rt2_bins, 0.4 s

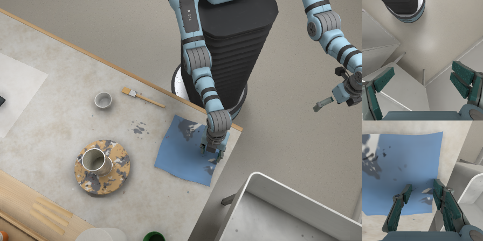R 581 -249 930, 17 -7 -98, 60 80 5, 50. L 552 212 1003, 0 0 -100, 0 100 0, 120. Camera 800 -428 1998, -33 10 -94, 28 96 0

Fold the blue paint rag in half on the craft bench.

0 129 129 122 128 128 128 148 128 128 128 128 128 128 0
